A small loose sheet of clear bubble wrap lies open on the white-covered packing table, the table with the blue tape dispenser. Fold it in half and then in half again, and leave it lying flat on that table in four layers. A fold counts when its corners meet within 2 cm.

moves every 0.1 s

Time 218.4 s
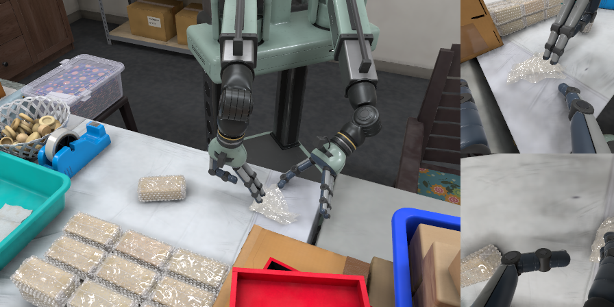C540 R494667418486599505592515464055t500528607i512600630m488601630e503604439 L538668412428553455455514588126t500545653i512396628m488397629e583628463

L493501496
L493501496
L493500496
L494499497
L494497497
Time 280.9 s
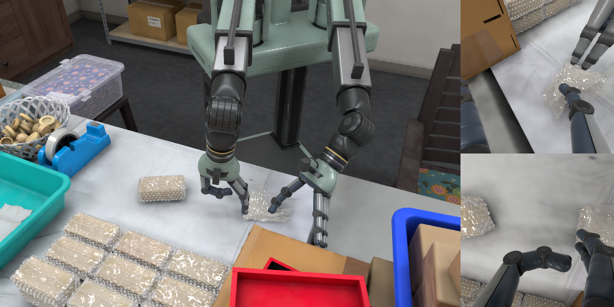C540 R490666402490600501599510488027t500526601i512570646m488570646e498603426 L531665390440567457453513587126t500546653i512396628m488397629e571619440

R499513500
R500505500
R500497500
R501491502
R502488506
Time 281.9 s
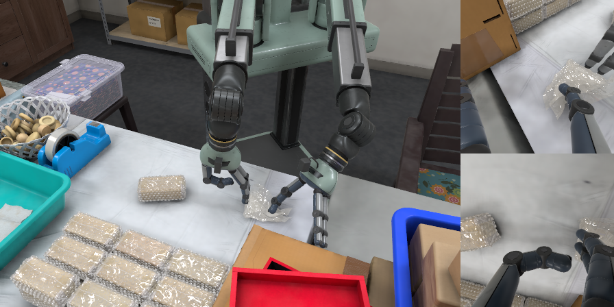C540 R491664409490599501599510487026t500527601i512569647m488570646e499601433 L531665390440568457453513587126t500546653i512396628m488397629e571619440

R501513505
R500514502
R500514501t500500501
Rt500501502
R500510501t500501502
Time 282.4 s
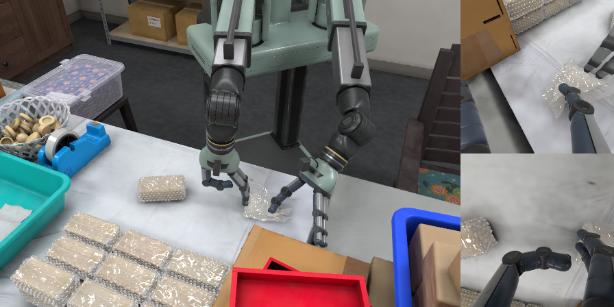C540 R491668410492600500599508487026t500527602i512570646m488570646e498604434 L531665390440567457453514587126t500546653i512396628m488397629e571619440

hold
hold
Rt500499499
hold
R501505500501499503500 L500497499
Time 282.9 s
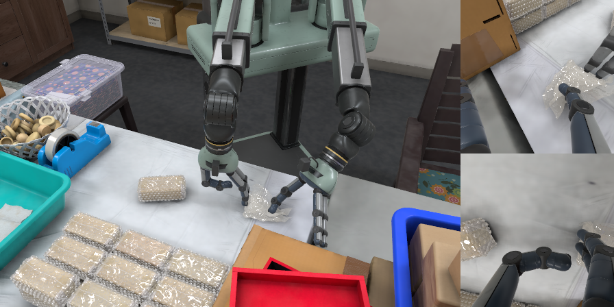C540 R491668410494600500599506487026t500527602i512570646m488570646e497604435 L531665390440567457453514587126t500545653i512396628m488397629e571619440

R501501500500499501500t500501501 L500489499
R501499500500500501500t500501502 L500481499
L500475500
Rt500500499 L501473501
L502474504
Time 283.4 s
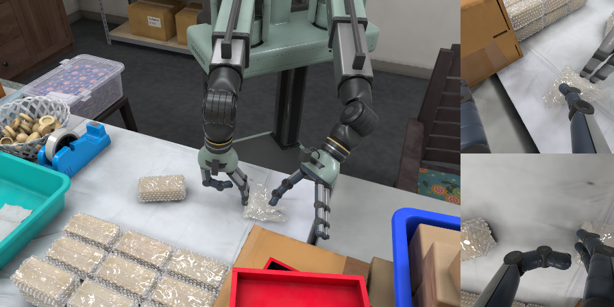C540 R491667410494600499599505486025t500527603i512570646m488569646e497604435 L531657390440568457453514587126t500546653i512396628m488397629e571613440

R500497500t500499498 L505478511
R500490500 L509484521
R501484500 L512489530
R501480500 L513494536499499501500
R502478502t500501501 L512500537498497502500
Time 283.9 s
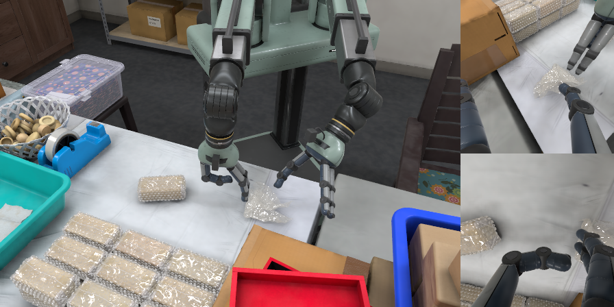C540 R491663410493600500599507487025t500527601i512569646m488569646e497601435 L535652399440567456452514587126t500546653i512396628m488397629e573608449

R504476505t500501502 L511507536496494505500
R507475510501499502500 L509513533495492507500
R511475515502499503500t500500499 L508517532495491509500
R512479515502500503500t500500499 L507515526495492508500
R508486511t500500501 L505510517
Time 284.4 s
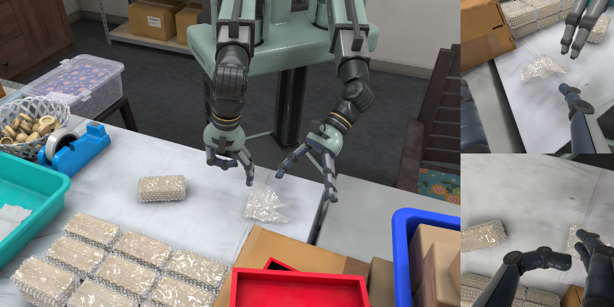C540 R494654414490600501599510487025t500527602i512569646m488569646e501593438 L538657412439558446442515580126t500546653i512396628m488397629e577615468

Rt500499500
Rt500499497
R501499500t500499497
Rt500499497
R501500498 Lt500517496i500527516m500525515
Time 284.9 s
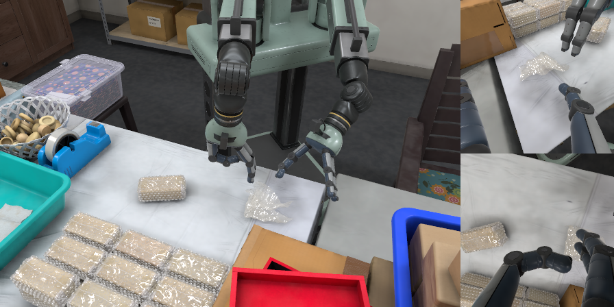C540 R494653415490599501599510487026t500526599i512569646m488569646e502592439 L538658413440557444441515579126t500546653i512397629m488398630e577617471

R500505490 L502500498496502497500t500517492i500542518m500541517
R499510481500500501500t500500501 L504500497492504494500t500514493
R499515475t500501502 L505500495489506491500t500504496i500521504m500521504
R499516475 L506500495488507490500i500515501m500515501
R499517483 L506499495487507490500t500498500i500513501m500514501
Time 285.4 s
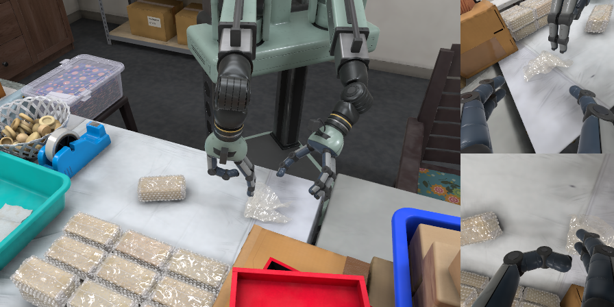C540 R494658407489599502599511487025t500527601i512569646m488569646e502595432 L540658411441556442448529580101t500561646i512443647m488443647e578618471

R499517491t500500499 L506499495487507490500t500498499i500513500m500513500
R499517497 L506499495487507490500t500496499i500512500m500512500
R499515500t500499500 L506500495487507490500t500493500i500512500m500512500
R499514501t500500501 L506500494486507490500t500490500i500512500m500512500
R498513501t500501503 L505500494486507490500t500489500i500512500m500512500
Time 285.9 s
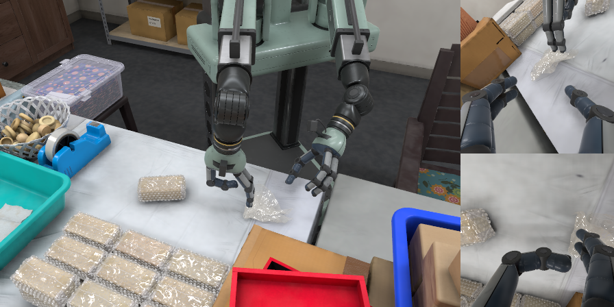C540 R493664406489599501599511487025t500527601i512569646m488569646e502601430 L542658409443553437462550577073t500552646i512462647m488462647e579619471

R498512501t500501503 L506500495487507490500t500489500i500505500m500505500
R499511502t500501503 L506500495487507490500t500490500i500505500m500505500
R501509505500504501500 L506500495487507490500t500490500
R504507509500508501500 L506500494487507490500t500489500i500503500m500503500
R506506513501512502500t500500501 L506500494487507490500t500495499i500506499m500506499
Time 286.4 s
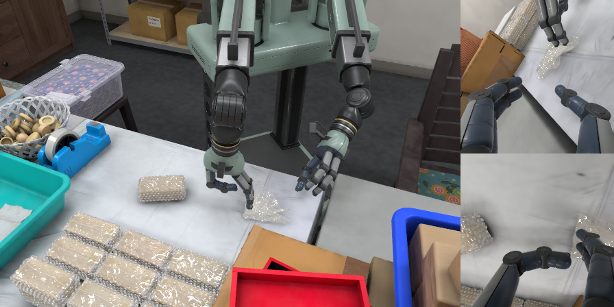C540 R493666407491600500598509482025t500528604i512569646m488572645e500603431 L544658407444549434478568569051t500536646i512468647m488468647e580621471

R507506515501513502500 L506500494488507490500t500496500i500501500m500501500
R507505516502513502500t500499498 L505500496491505493500t500493499i500505499m500505499
R507505516502513503500 Lt500485497i500509498m500509498
R507504516502513503500 L501499499t500499500i500498500m500498500
R508504516502513503500 Lm500495501
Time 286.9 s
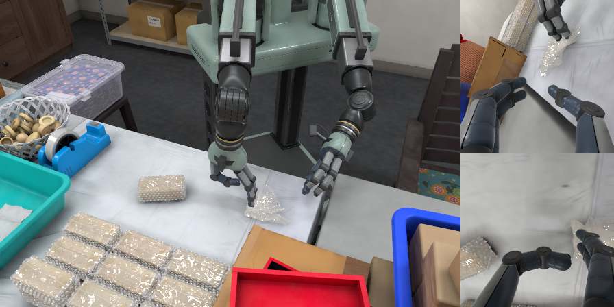C540 R496667413492600502592508463027t500527602i512569647m488573645e502603436 L545658405444547432487576563037t500528644i512473646m488473646e581622471

R508504516502513503500t500500501
R508504516503513502500
R507504516503513502500t500501500
R507504516503513502500t500500498
R507503516502512502500
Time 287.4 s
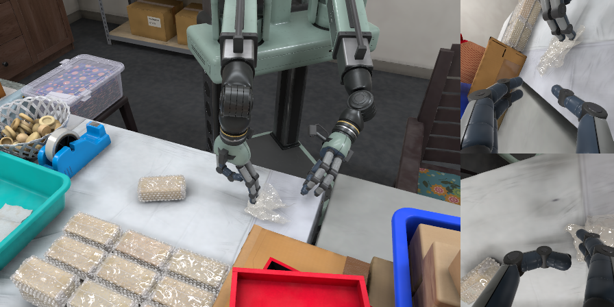C540 R498667419493600504584508446028t500527602i512570646m488575644e504603441 L545658405444547432487576563045t500532645i512469646m488469647e581622471

R507503516502513502500
R507503516502513502500
R507503515503513502500
R507503515503513502500
R507502515503512502500
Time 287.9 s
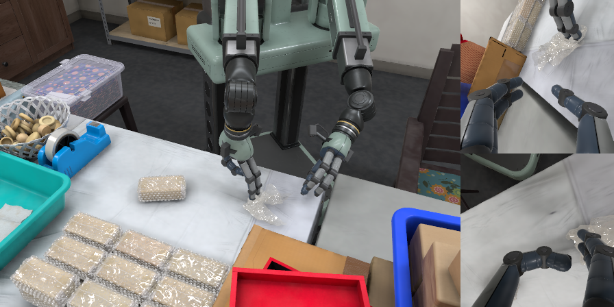C540 R501667424493600505572509431029t500527601i512571646m488574645e505603446 L545658405444547432487576563045t500532645i512469646m488469647e581622471

R505502512502509501500
hold
R501502504502502501500
hold
hold
hold
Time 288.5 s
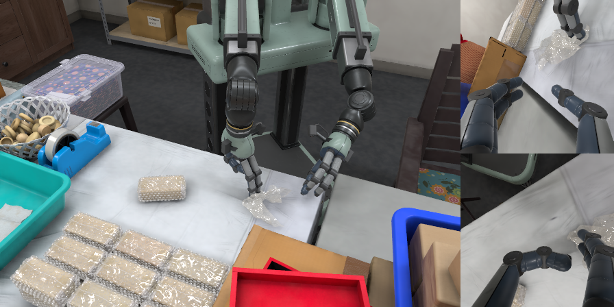C540 R502667427493600506567509427029t500527601i512571646m488575644e506603448 L545658405444547432487576563045t500532645i512469646m488469647e581622471

R500495500501500501500
R500488500500500501500
R500483500
R500480500500499500500
R501478502500498500500
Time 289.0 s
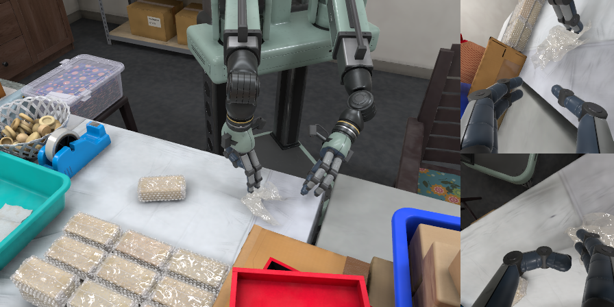C540 R502662427493600506568509427026t500527601i512570646m488570646e506600448 L545658405444547432487576563045t500532645i512469646m488469647e581622471

R502477503501496500500
R504474505501493501500
R505474506502491501500
R504480505502492501500t500500501
Rt500501503
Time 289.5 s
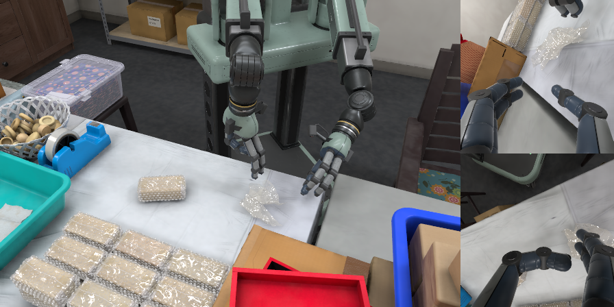C540 R503653428492599507574511434025t500527602i512569646m488570646e508593449 L545658405444547432487576563045t500532645i512469646m488469647e581622471

Rt500501502
R501498500500499500500t500500499
R501499500
Rt500500499
Rt500500499 Lt500521501i500482501m500482501
Rt500499497 Lt500515502
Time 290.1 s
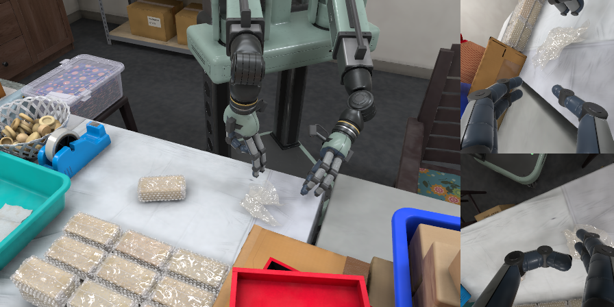C540 R503653428492599507575511435025t500527602i512569646m488570646e508592449 L545658405444547432487576563054t500536646i512465647m488465647e581622471

Lt500511501i500482500m500482500
Lt500507501i500482498m500481498
Lt500506501i500482497m500482497
Rt500500501 Lt500506501i500482496m500482496
Lt500506501i500482495m500482495
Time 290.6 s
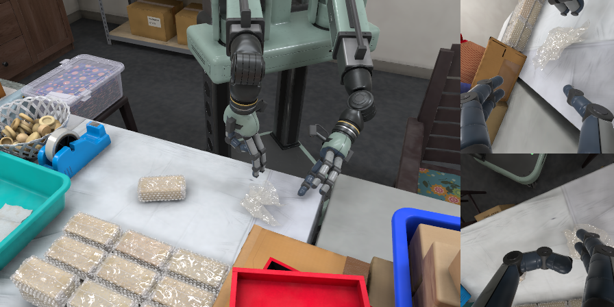C540 R503653429492599507575511435026t500526599i512569646m488570646e508592449 L545658405444547432487576563100t500553648i512436645m488436645e581622471

Lt500507500i500483494m500483494
Lt500507500i500487495m500486495
Lt500507500i500490497m500490496
Lt500507499i500493498m500492497
Lt500509498i500494498m500493497
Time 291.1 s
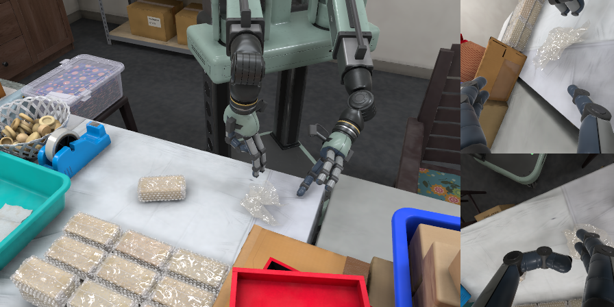C540 R503653429492599507575511435026t500526600i512569646m488570646e508592449 L545658405444547432487576563126t500560649i512415639m488415638e581622471

Lt500513496i500494498m500494498
Lt500518495i500494498m500495498
R499499499 L500500500501500500500t500523492i500494497m500495497
R494501495500498500500 L501497500506498504500t500526490i500494497m500495498
R488502490500495500500 L502494499512495508500t500529487i500494497m500495498
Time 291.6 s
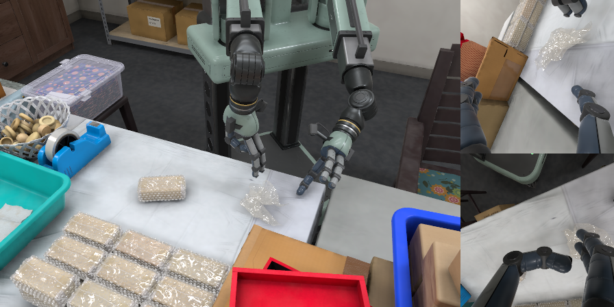C540 R503653428492599507575511435026t500526600i512569646m488570646e508592449 L546657405444547432485575564126t500568647i512406635m488406634e581621470

R484503486500493500500t500500501 L503491499517493510500t500528486i500494497m500496498
R482503484500492500500 L503490499519492511500t500524486i500494496m500494496
R481503483500492500500 L504487498520491512500i500495495m500494495
R482503484500493500500 L503486497520491512500t500493505i500497497m500495496
R486502488500495500500 L497486494521491511500t500484511
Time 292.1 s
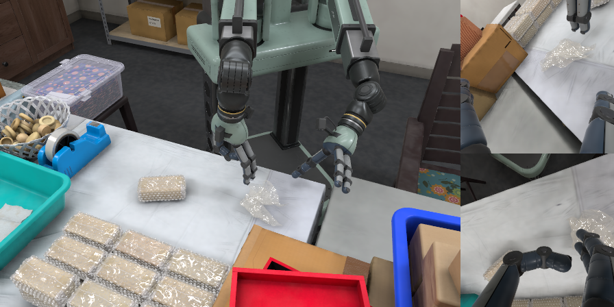C540 R496654422491599506581511443026t500526600i512569646m488570646e502593443 L546653405443555439467553578126t500596633i512398629m488398629e583614466

L489487490521492510500t500483510
L478487485522493509500t500489506
L470488481522494507500
Rt500500501 L466491479521496506500
L468496478517496504500
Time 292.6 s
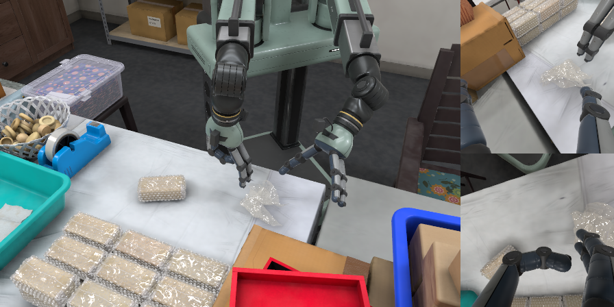C540 R493655420491599506583511445026t500527601i512569646m488570646e501594442 L538649399441564451455523586126t500579644i512397628m488396628e577607453

Rt500501501 L473505478511498503500
L479512479
L486517484
Rt500500501 L493519489
L499520494
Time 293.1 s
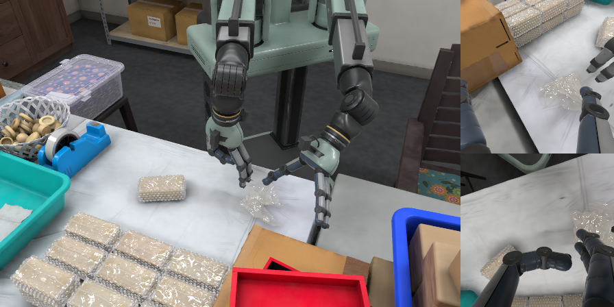C540 R493655420491599506583511445025t500527602i512569646m488570646e501594442 L530653391440567457453514587126t500578644i512397628m488396628e570609442

L501520496
Rt500499498 L502519497
L502518498
L502516499
Rt500500499 L501514499
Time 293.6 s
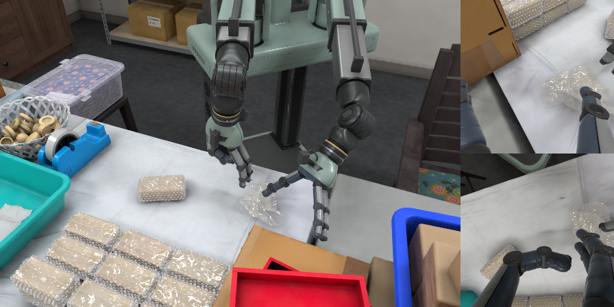C540 R493655420491599506583511445026t500526601i512569646m488570646e501594442 L530661390440567457453514587126t500578644i512397628m488396628e570616441

L501513499
Rt500500501 L501511499
L501507500
hold
L500501500
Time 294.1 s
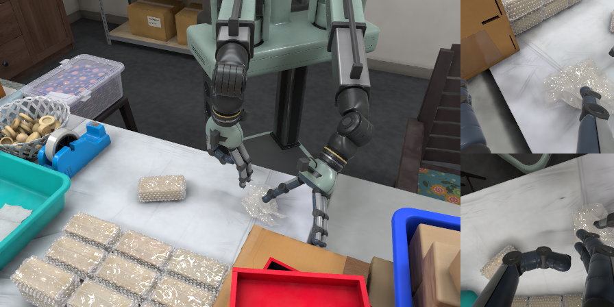C540 R494655420491599506583511445026t500526601i512569646m488570646e501594442 L530665390440567457453514587126t500579644i512397628m488396628e570619441

L500500500
hold
hold
R502500509502503502500t500501500 L501501500
R504501518504505505500 L501502500
R506503526505508507500t500501501 L501504500
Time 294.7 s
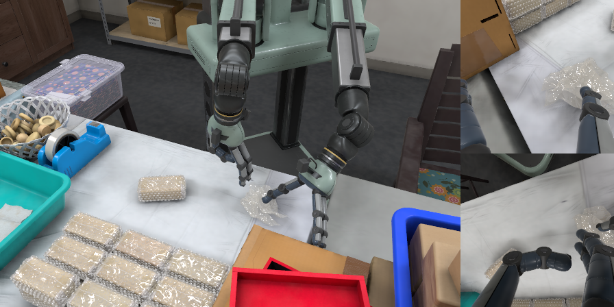C540 R494655423489599508581514442025t500527602i512569646m488570646e502594443 L530666390440567457453514587126t500579644i512397628m488396628e570620441

R506504528506508507500 L500504500
R506507525505508506500t500500501 L500504500
R505510520504507505500 L500503500500500499500
R504515512t500499498
R503518505502502502500
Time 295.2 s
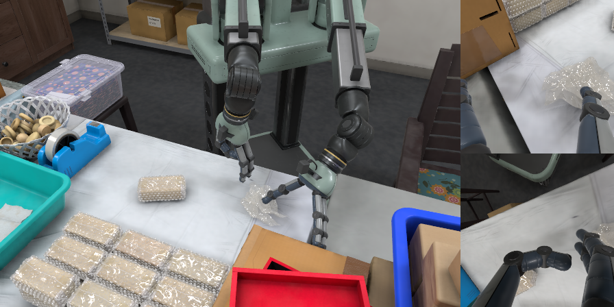C540 R496659432482597515573523436025t500527601i512569646m488570646e507598448 L530667390440567457452513587126t500579644i512397628m488396628e570620440

R502519500
R503517498
R505512496
R507506494t500500501
R508501494t500501502
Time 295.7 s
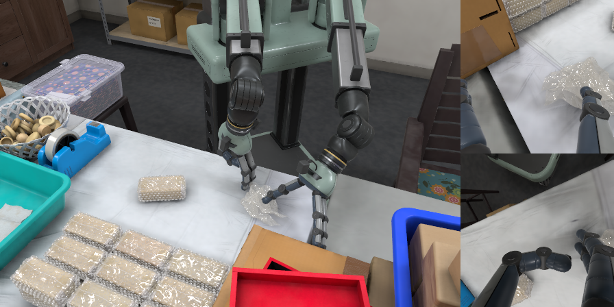C540 R497665431482597516573524436026t500527601i512569646m488570646e508603446 L530667390440567457452512587126t500579644i512397628m488396628e570620440

R508497494
R507495495
R506494495
R506494495
R505494495
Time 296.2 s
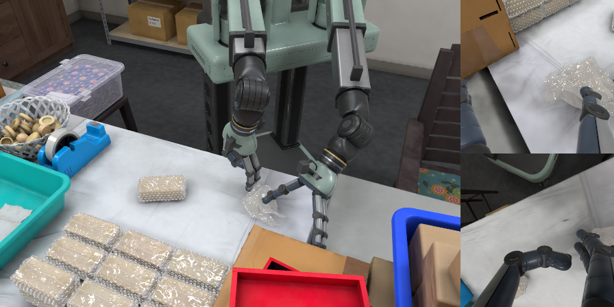C540 R500663429482597516573524436025t500527602i512569646m488569647e510602444 L530667390440567457452512587126t500579644i512397628m488396628e570620440

R505494495t500499498
R505493495t500499497
R506494495t500499498
R507495495
R507496495
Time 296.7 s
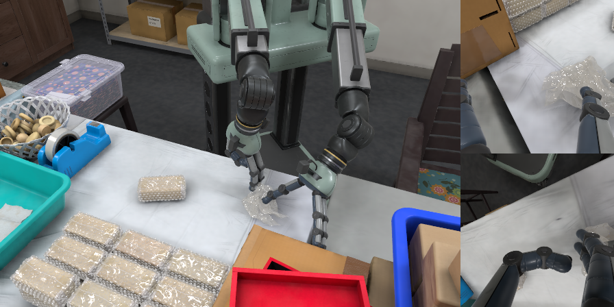C540 R502661427482597516573524436025t500526600i512569646m488569647e512600442 L530667390440567457452512587126t500579644i512397628m488396628e570620440

R507497494t500500501
Rt500500502
Rt500501503
Rt500501503
Rt500501501
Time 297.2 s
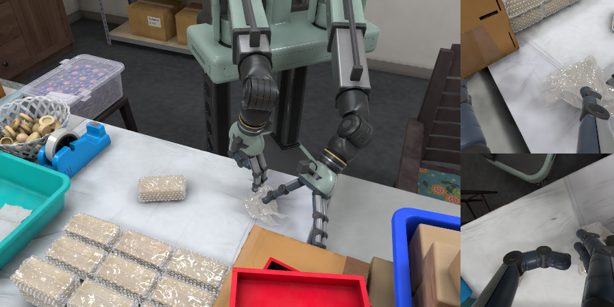C540 R504661426482597516573524436024t500527602i512569646m488568647e513600441 L530667390440567457452512587126t500579644i512397628m488396628e570620440

Rt500500499
hold
R500498499
R500496497500501500500
R501495496t500500499
R502495495t500499497
R503497495
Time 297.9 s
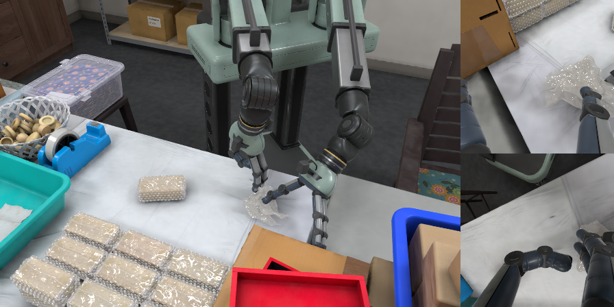C540 R504660424482597516573524436025t500527600i512569646m488568647e513599440 L530667390440567457452512587126t500579644i512397628m488396628e570620440

R503500495
R502503497
R501505498
R501507500
R500507501t500500501
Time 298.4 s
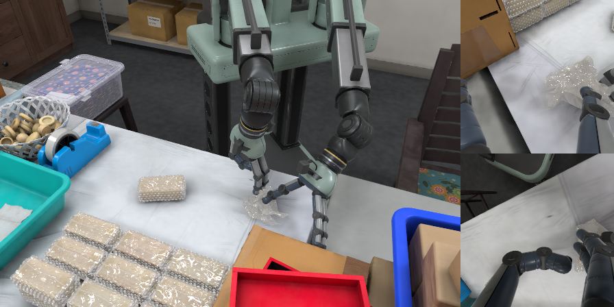C540 R504661423482597516573524436025t500526599i512569646m488568647e514600438 L530667390440567457452513587126t500579644i512397628m488396628e570620440

R499507502t500501502
R498507502t500501503
R498507503
R499507502t500501502
R499507502t500500501
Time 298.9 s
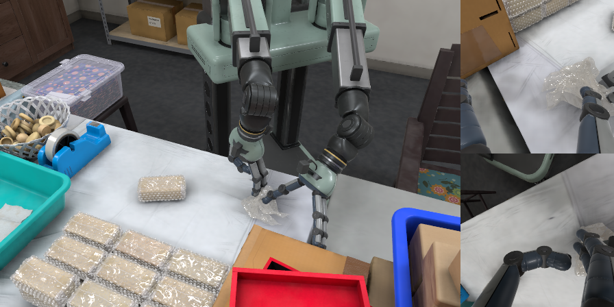C540 R504664424482597516573524436024t500527602i512569646m488567647e513602439 L530667390440567457452513587126t500579644i512397628m488396628e570620440

R500507502t500499498
R500506501500500501500
R500505501
hold
hold
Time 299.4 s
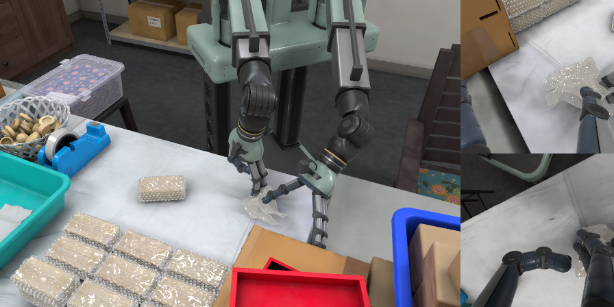C540 R504665425483597514573522435025t500526600i512570646m488567647e513603441 L530667390440567457452513587126t500579644i512397628m488396628e570620440

R498499502t500501501
R496495503t500501502
R493493505t500501502
R491491506
R489491507t500500499
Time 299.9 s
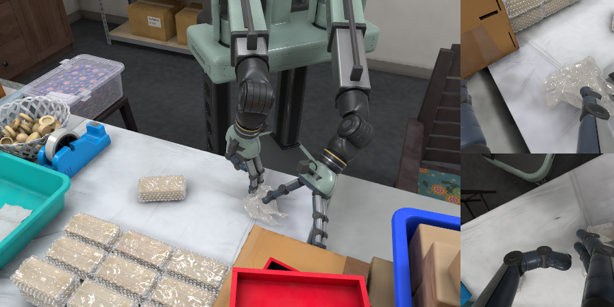C540 R501663426482597516573524436024t500527602i512570646m488569647e512602442 L530667390440567457452512587126t500579644i512397628m488396628e570620440

R487491506
R486492505
R485492504
R489494503t500500501
hold
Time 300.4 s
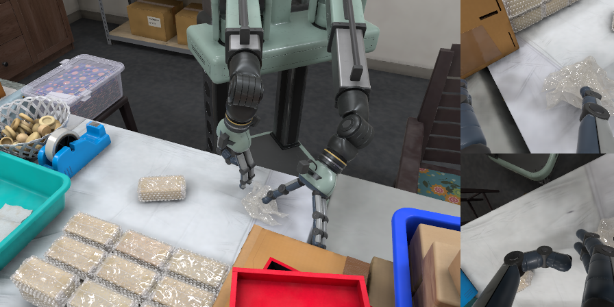C540 R496660428482597516573524436025t500527602i512569646m488569647e507599443 L530667390440567457452513587126t500579644i512397628m488396628e570620440

Rt500499498
hold
hold
hold
R500491500496500496500
R502483499493500492500t500500501
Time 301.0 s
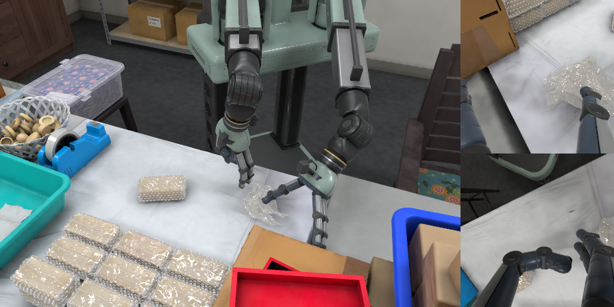C540 R496660428482597515573523436026t500526599i512569646m488569647e507599444 L530667390440567457453512587126t500579644i512397628m488396628e570620440

R506482495493500492500
R512488490
R517494485498500497500
R518499484
R513506488
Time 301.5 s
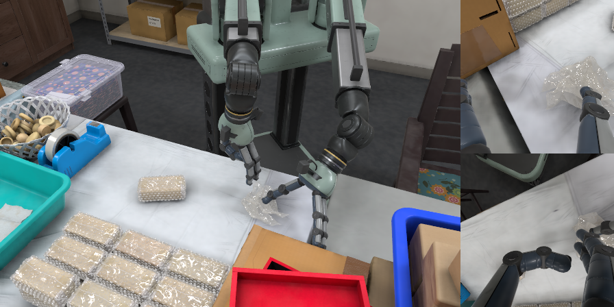C540 R500655424490599509574514434026t500526600i512569646m488569647e507594444 L530667390440567457452513587126t500579644i512397628m488396628e570620440

R508512493
R504517497
R502518499
R501517500t500501501
R500514500
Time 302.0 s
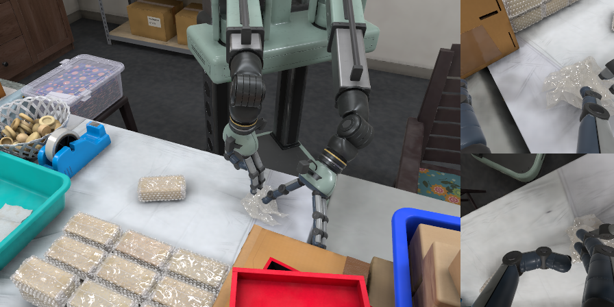C540 R502662422490599509574514434026t500526600i512569646m488569647e508599442 L530667390440567457452512587126t500579644i512397628m488396628e570620440

R500512501
R500511501t500500501
R500511501
R500511501t500500501
R500510501
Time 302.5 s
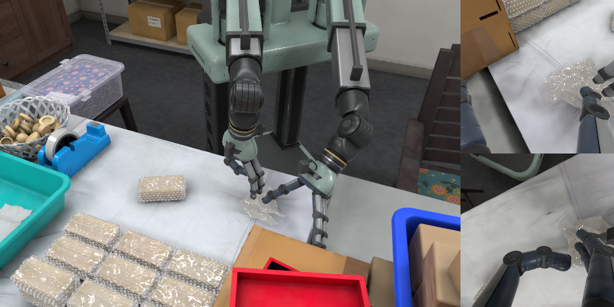C540 R502665423491599508574512434026t500527602i512569646m488570646e508602443 L530667390440567457452513587126t500579644i512397628m488396628e570620440

Rt500500498
R500507500
hold
Rt500500501
Rt500500503
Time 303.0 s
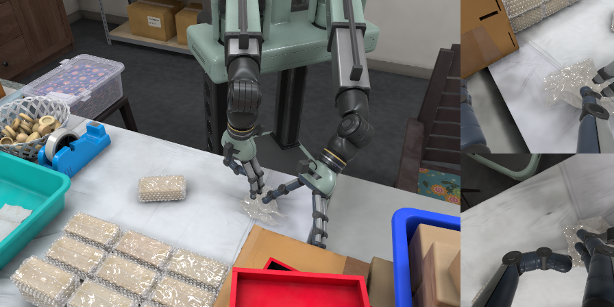C540 R502666423492600506574510434025t500527600i512570646m488570646e507603444 L530667390440567457452513587126t500579644i512397628m488396628e570620440

L501496500t500486501i500541518m500541518
L502486501500500499500t500485501
Rt500500499 L503477501i500533512m500533512
Rt500500499 L503471500t500493500i500519503m500519503
Rt500501500 L503470501t500496500i500515501m500515501
